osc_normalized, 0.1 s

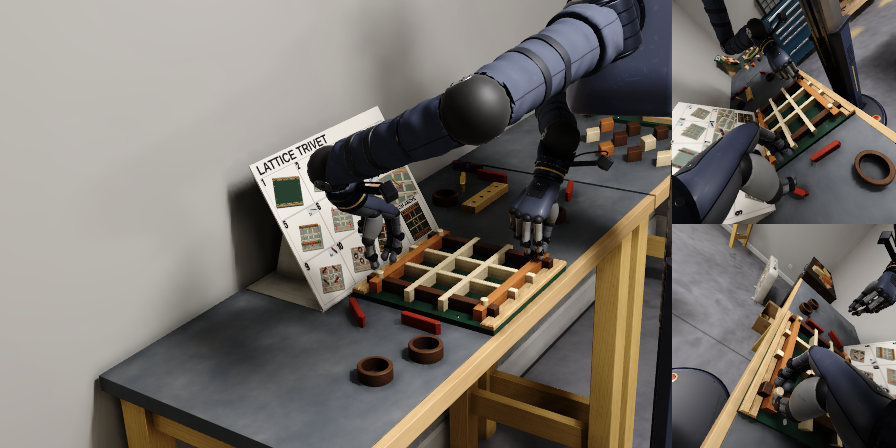R 174 37 51, 0 0 -100, 38 93 0, 11, tips 15 33 124, 24 58 126, 6 59 125, -10 40 66, -21 39 60. L 413 308 142, 0 0 -100, 37 93 0, 23, tips 15 -28 124, 24 -66 126, 6 -66 126, -10 -40 66, -21 -39 59. Base. Camera -2 1783 866, 29 -87 -39, -95 -29 -6

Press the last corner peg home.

[0.000, 0.000, 0.000, 0.000, 0.000, 0.000, 1.00, 0.006, 0.035, -0.012, -0.006, -0.015, -0.007, 0.000, -0.015, -0.007, 0.000, 0.000, -0.006, 0.000, 0.000, 0.000, 0.000, 0.000, 0.000, 0.000, 0.000, 0.000, 0.51, 0.000, 0.000, 0.000, 0.000, 0.000, 0.000, 0.000, 0.000, 0.000, 0.000, 0.000, 0.000, 0.000, 0.000, 0.000, 0.000, 0.000, 0.000]
